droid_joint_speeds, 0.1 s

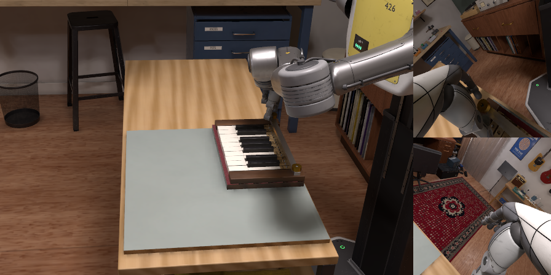R joints 92 70 -31 81 -103 110 -153, 595 -319 592, 0 0 -100, 100 0 0, 104, tips 9 -10 133, 25 112 135, 7 113 135, -11 113 131. L joints 79 18 -91 120 83 -45 -18, 316 -164 65, 1 3 -100, 67 75 3, 20, tips 16 -26 122, 17 -78 124, 7 -48 74, -11 -45 66. Torso joints 785. Camera 1038 1061 810, -33 -79 -51, -93 37 3

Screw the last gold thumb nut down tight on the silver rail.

[-0.06, 0.03, 0.02, 0.05, 0.02, -0.03, 0.01, 0.00, 0.000, 0.000, 0.000, 0.000, 0.000, 0.000, 0.000, 0.000, 0.000, 0.000, 0.000, 0.000, -0.99, -0.03, 0.20, 0.38, -2.12, -1.01, 2.46, 0.81, 0.000, 0.000, 0.000, 0.000, 0.000, 0.000, 0.000, 0.000, 0.015, 0.000, 0.009, 0.007, 0.016]
